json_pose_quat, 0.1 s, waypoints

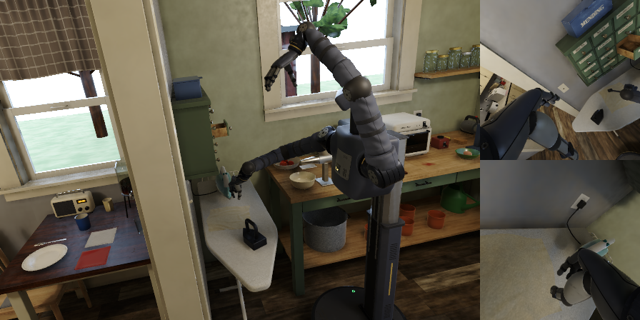R 566 -388 970, 0 1 -100, 60 -80 -1, 12, tips 15 28 125, 15 66 126, 7 44 74, -10 40 66, -21 39 59. L 371 -49 1612, 0 0 -100, -100 0 0, 96, tips 15 12 123, 21 -106 124, 4 -106 125, -13 -107 122, -28 -104 102. Camera 763 1162 1794, -14 -92 -36, -98 19 -10
{"right": {"position": [0.566, -0.388, 0.970], "rotation": [0.003, -0.949, -0.314, 0.000], "gripper": 0.012, "thumb": [0.015, 0.028, 0.125], "index": [0.015, 0.066, 0.126], "middle": [0.007, 0.044, 0.074], "ring": [-0.010, 0.040, 0.066], "little": [-0.021, 0.039, 0.059]}, "left": {"position": [0.371, -0.049, 1.612], "rotation": [0.001, 0.707, -0.707, 0.001], "gripper": 0.096, "thumb": [0.015, 0.012, 0.123], "index": [0.021, -0.106, 0.124], "middle": [0.004, -0.106, 0.125], "ring": [-0.013, -0.107, 0.122], "little": [-0.028, -0.104, 0.102]}}

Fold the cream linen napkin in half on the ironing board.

{"right": {"position": [0.566, -0.388, 0.963], "rotation": [0.000, -0.949, -0.316, 0.000], "thumb": [0.015, 0.028, 0.124], "index": [0.015, 0.066, 0.125], "middle": [0.007, 0.044, 0.073]}, "left": {"position": [0.370, -0.050, 1.605]}}
